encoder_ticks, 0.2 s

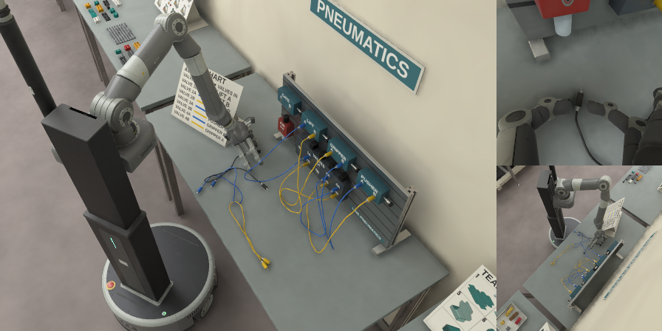R joints 1 66 -25 117 34 -25 120, 491 -341 24, 21 -57 -79, -88 -47 11, 24, tips 0 -25 158, 30 124 157, 0 22 160, -30 125 157. Torso joints 953. Base. Camera -719 -960 1515, 57 31 -76, 46 -89 -2
2064,2795,1763,3374,2433,1763,3414,24,0,-25,158,30,124,157,0,22,160,-30,125,157,953,0,0,2048

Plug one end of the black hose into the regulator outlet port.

2072,2819,1770,3358,2433,1751,3426,23,0,-25,158,30,124,157,0,22,160,-30,125,157,953,0,0,2048
